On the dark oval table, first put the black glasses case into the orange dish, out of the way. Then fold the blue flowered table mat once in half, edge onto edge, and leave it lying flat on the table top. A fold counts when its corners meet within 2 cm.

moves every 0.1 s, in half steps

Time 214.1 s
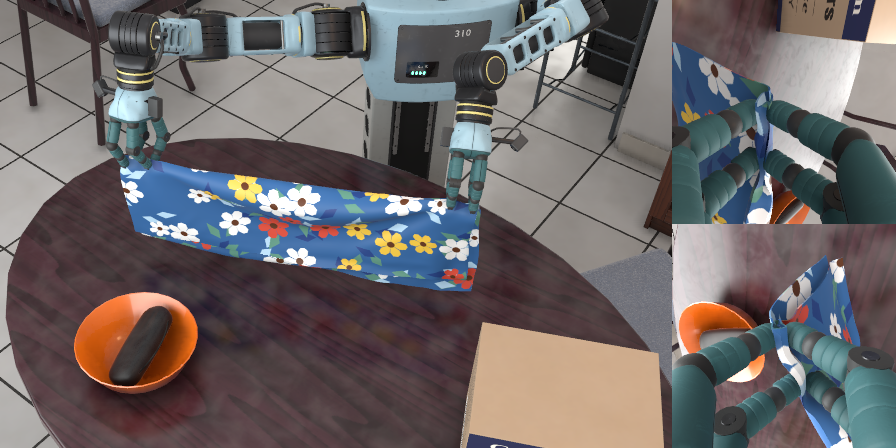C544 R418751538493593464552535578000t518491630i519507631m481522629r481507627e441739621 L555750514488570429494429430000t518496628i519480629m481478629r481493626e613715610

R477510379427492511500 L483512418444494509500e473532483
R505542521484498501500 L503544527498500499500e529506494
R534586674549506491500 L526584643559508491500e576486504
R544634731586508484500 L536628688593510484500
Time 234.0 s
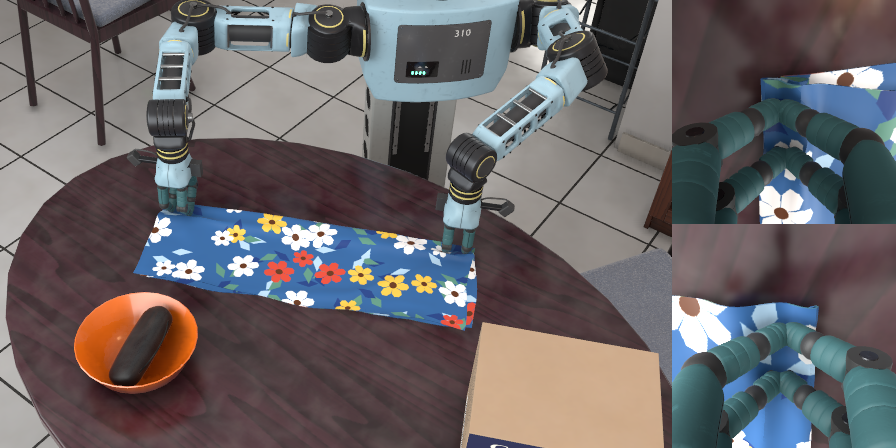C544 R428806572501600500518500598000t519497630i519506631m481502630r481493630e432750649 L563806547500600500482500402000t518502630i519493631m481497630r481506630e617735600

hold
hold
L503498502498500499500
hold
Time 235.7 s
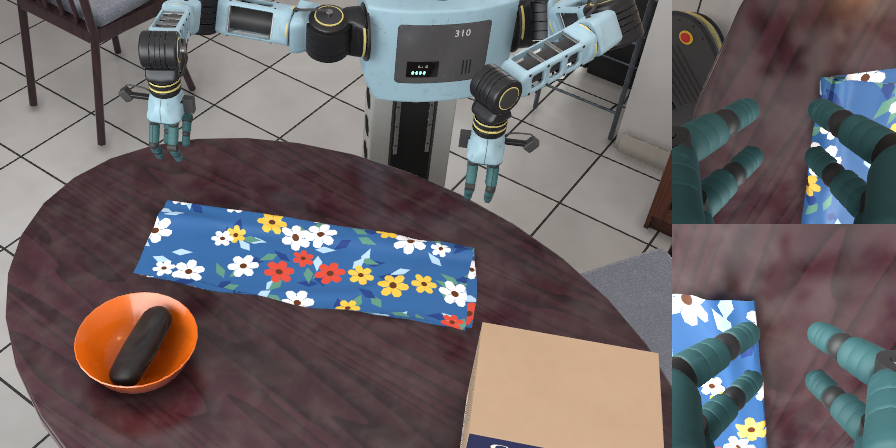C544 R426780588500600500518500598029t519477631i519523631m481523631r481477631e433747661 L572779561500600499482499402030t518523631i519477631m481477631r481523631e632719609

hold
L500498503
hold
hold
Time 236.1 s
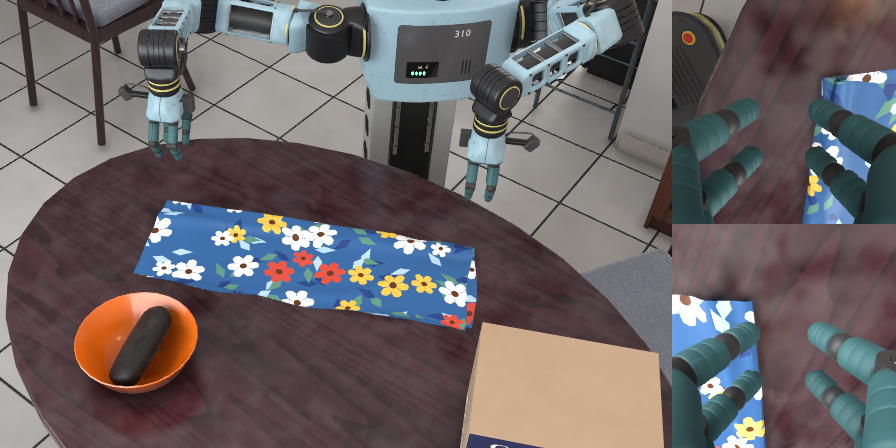C544 R425779588500600500518500598029t519477631i519523631m481523631r481477631e434746661 L572779561500600500482500402030t518523631i519477631m481477631r481523631e632718609

hold
hold
hold
hold
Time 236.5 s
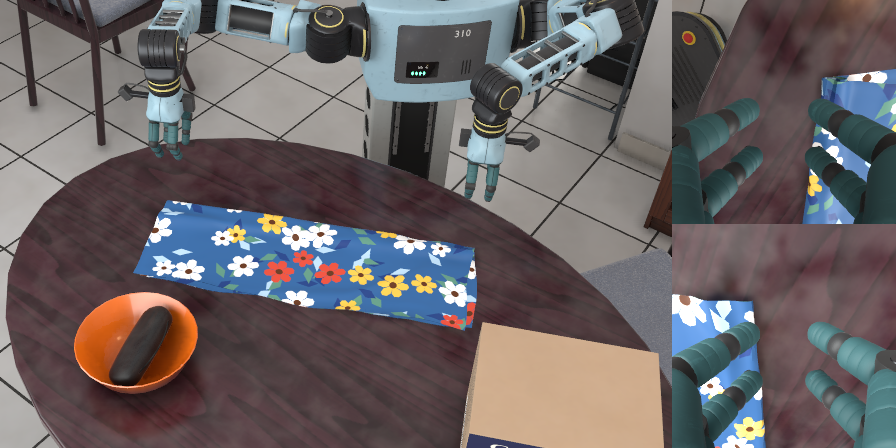C544 R425779588500600500518500598029t519477631i519523631m481523631r481477631e434746661 L572779561500600500482500402030t518523631i519477631m481477631r481523631e632718609

hold
hold
hold
hold
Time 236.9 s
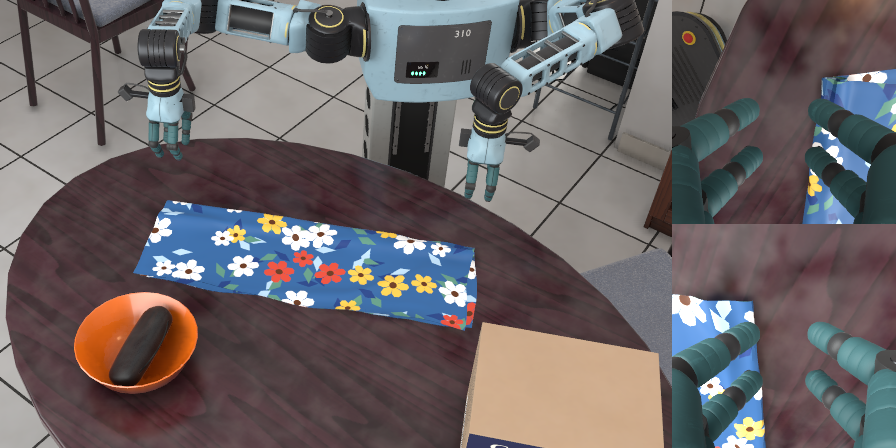C544 R425779588500600500518500598029t519477631i519523631m481523631r481477631e434746661 L572779561500600500482500402030t518523631i519477631m481477631r481523631e632718609

done
